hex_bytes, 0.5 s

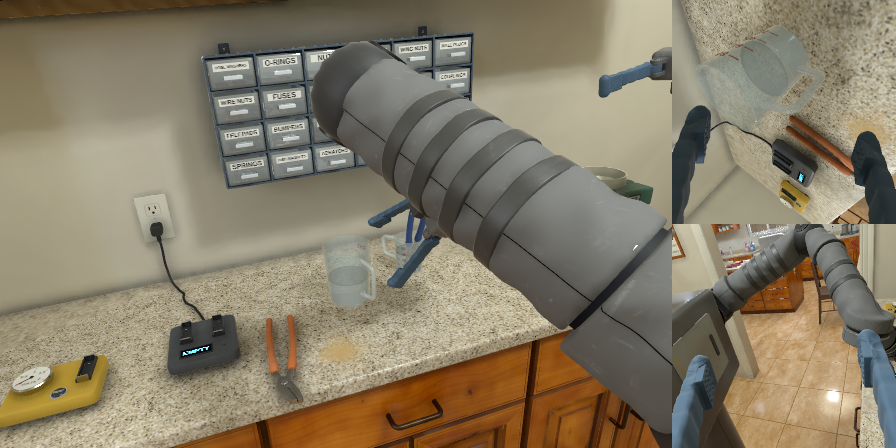R 471 100 674, -78 14 -62, -62 3 79, 124. L 65 378 742, -62 71 32, 16 52 -84, 124. Camera 533, -3 39 92, 100 8 0

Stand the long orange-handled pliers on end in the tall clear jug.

8008008008008008000005B3884A2D60A8AF3DD4C6
